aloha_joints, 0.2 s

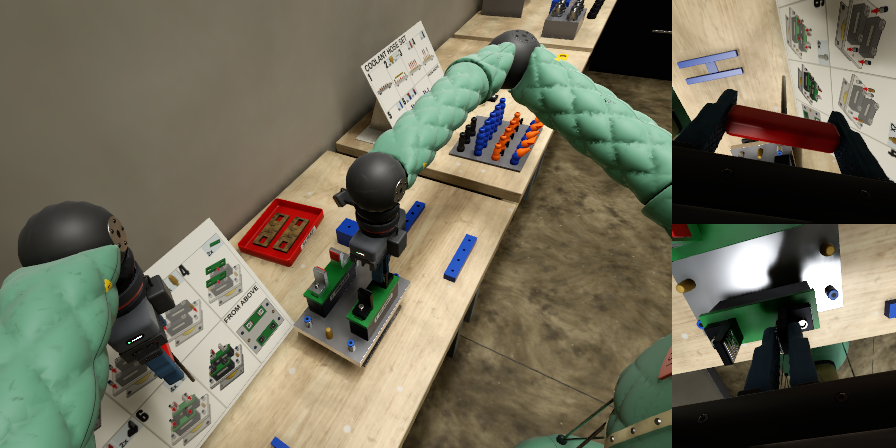R joints 108 29 -91 117 -72 90 -91, 599 25 176, -1 0 -100, -1 -100 0, 10. L joints 135 51 -123 99 -63 90 105, 755 348 279, 0 0 -100, 91 -42 1, 83. Torso joints 479. Base. Camera 376 408 738, 45 -56 -70, -83 -54 -11
[2.361, 0.893, -2.143, 1.734, -1.107, 1.569, 1.839, 0.76, 1.887, 0.514, -1.587, 2.049, -1.264, 1.562, -1.594, 0.09, 0.479, 0.000, 0.000, 0.000]

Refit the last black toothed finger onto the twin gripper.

[2.361, 0.894, -2.143, 1.735, -1.107, 1.569, 1.839, 0.55, 1.882, 0.514, -1.588, 2.049, -1.264, 1.559, -1.594, 0.00, 0.480, 0.000, 0.000, 0.000]
